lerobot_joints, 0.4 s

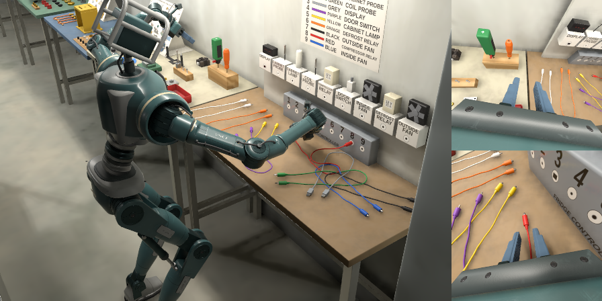R joints 60 39 -48 60 -80 77 -67, 607 -231 42, 17 68 -71, 97 -25 0, 25. L joints 135 86 -104 113 -88 73 18, 468 388 303, 70 -14 -70, -20 -98 0, 30. Torso joints 329. Base. Camera -488 -1530 1021, 43 74 -53, 85 -52 -4
{"right_j1.pos": 59.9, "right_j2.pos": 38.8, "right_j3.pos": -48.0, "right_j4.pos": 60.1, "right_j5.pos": -80.4, "right_j6.pos": 77.1, "right_j7.pos": -67.1, "right_grip.pos": 23, "left_j1.pos": 134.5, "left_j2.pos": 85.6, "left_j3.pos": -104.0, "left_j4.pos": 112.7, "left_j5.pos": -88.0, "left_j6.pos": 73.1, "left_j7.pos": 17.9, "left_grip.pos": 27, "t1.pos": 329.0, "forward.pos": 0.0, "left.pos": 0.0, "turn_left.pos": 0.0}

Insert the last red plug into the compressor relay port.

{"right_j1.pos": 59.9, "right_j2.pos": 37.5, "right_j3.pos": -48.3, "right_j4.pos": 59.5, "right_j5.pos": -80.7, "right_j6.pos": 76.4, "right_j7.pos": -66.7, "right_grip.pos": 20, "left_j1.pos": 134.5, "left_j2.pos": 85.6, "left_j3.pos": -104.0, "left_j4.pos": 112.7, "left_j5.pos": -88.0, "left_j6.pos": 73.1, "left_j7.pos": 17.9, "left_grip.pos": 27, "t1.pos": 329.0, "forward.pos": 0.0, "left.pos": 0.0, "turn_left.pos": 0.0}
